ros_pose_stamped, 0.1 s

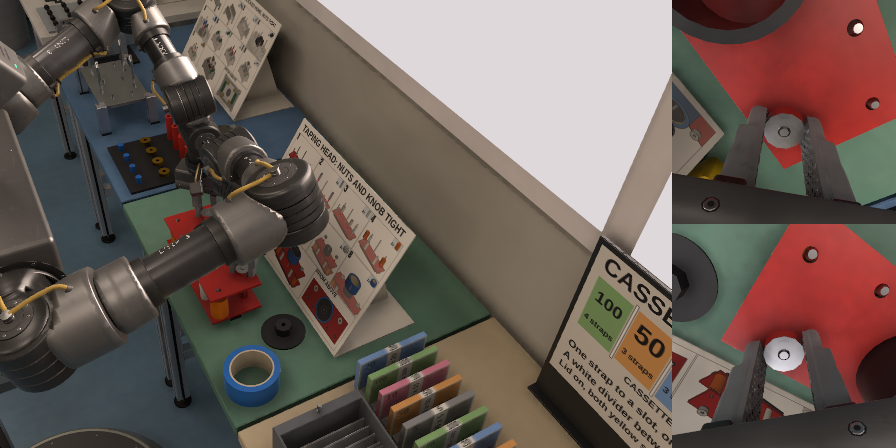R 457 -22 100, 0 1 -100, -73 68 1, 29. L 456 168 98, 0 0 -100, -73 68 0, 27. Camera 105 -903 1064, 40 63 -66, 87 -49 6
right_pose: {position: {x: 0.4568, y: -0.0223, z: 0.1001}, orientation: {x: -0.397, y: 0.918, z: 0.006, w: 0.001}}
right_gripper: {position: 0.0288}
left_pose: {position: {x: 0.4562, y: 0.1680, z: 0.0984}, orientation: {x: -0.398, y: 0.917, z: 0.001, w: 0.001}}
left_gripper: {position: 0.0269}

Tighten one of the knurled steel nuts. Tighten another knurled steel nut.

right_pose: {position: {x: 0.4569, y: -0.0223, z: 0.0999}, orientation: {x: -0.394, y: 0.919, z: 0.008, w: -0.001}}
right_gripper: {position: 0.0399}
left_pose: {position: {x: 0.4563, y: 0.1680, z: 0.0982}, orientation: {x: -0.392, y: 0.920, z: 0.001, w: 0.001}}
left_gripper: {position: 0.0394}
